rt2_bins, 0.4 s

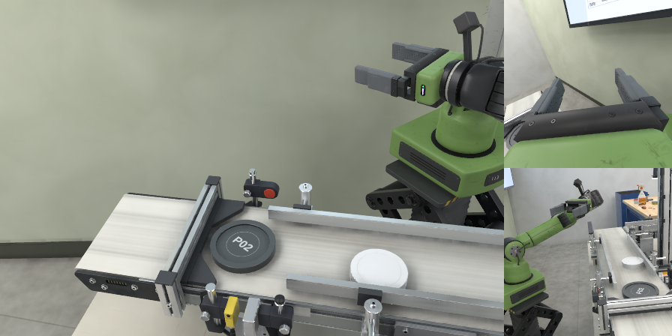R 79 -369 251, -98 -19 -7, -19 98 4, 94. Camera 614 -922 618, -70 38 -61, 52 85 -7

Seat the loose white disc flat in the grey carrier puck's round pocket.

0 133 123 125 132 126 139 0
